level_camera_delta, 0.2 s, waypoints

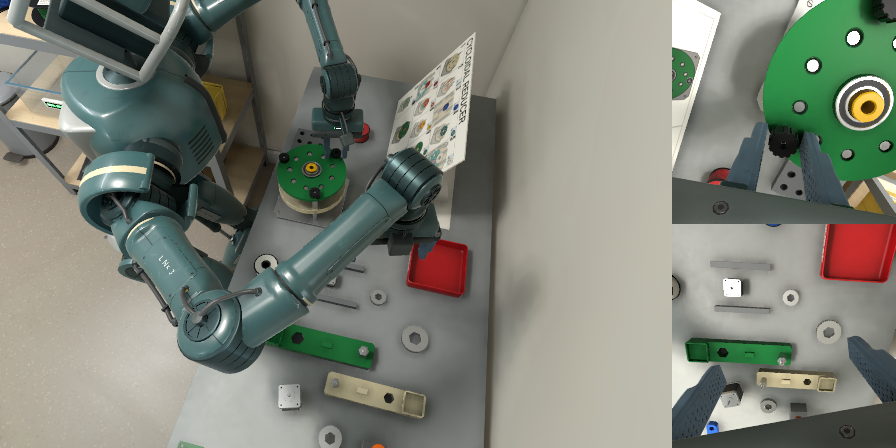R 108 620 310, -1 100 0, 100 1 6, 110. L 24 753 643, 0 100 0, -100 0 1, 31. Base. Camera 883, 3 86 51, 100 -3 0

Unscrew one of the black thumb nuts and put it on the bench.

R500500500 L500500500500523500500 B500500500
